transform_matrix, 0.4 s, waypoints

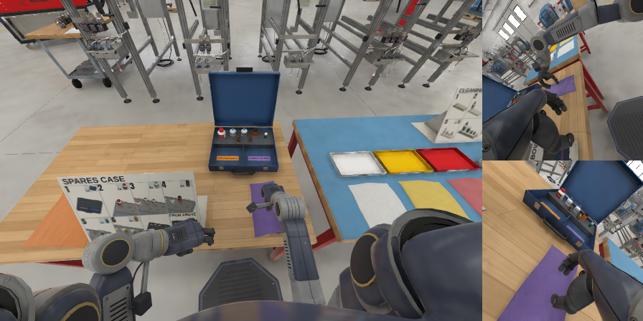R 369 -155 50, 0 1 -100, 100 -4 0, 46, tips 15 16 124, 24 78 125, 6 77 126, -10 40 66, -21 39 59. L 219 102 147, 3 -8 -100, -33 94 -9, 44, tips 14 -17 124, 24 -76 125, 6 -76 125, -10 -40 66, -22 -39 60. Base. Head -8 52. Camera 105 -10 690, 61 -9 -79, -14 -99 0
right matrix: 0.039 0.999 0.003 0.369 0.999 -0.039 0.006 -0.155 0.006 0.003 -1.000 0.050; gripper: 0.046; thumb: 0.015 0.016 0.124; index: 0.024 0.078 0.125; middle: 0.006 0.077 0.126; ring: -0.010 0.040 0.066; little: -0.021 0.039 0.059
left matrix: -0.945 -0.326 0.031 0.219 -0.327 0.941 -0.082 0.102 -0.002 -0.088 -0.996 0.147; gripper: 0.044; thumb: 0.014 -0.017 0.124; index: 0.024 -0.076 0.125; middle: 0.006 -0.076 0.125; ring: -0.010 -0.040 0.066; little: -0.022 -0.039 0.060
base: 0.000 0.000 0.000
head: -0.139 0.907

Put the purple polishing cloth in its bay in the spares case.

right matrix: 0.092 0.996 0.000 0.367 0.996 -0.092 -0.004 -0.154 -0.004 0.000 -1.000 0.015; middle: 0.006 0.078 0.125; ring: -0.010 0.040 0.065
left matrix: -0.942 -0.334 0.031 0.221 -0.336 0.938 -0.082 0.102 -0.002 -0.088 -0.996 0.147; thumb: 0.015 -0.017 0.124; little: -0.021 -0.039 0.059
head: -0.141 0.906
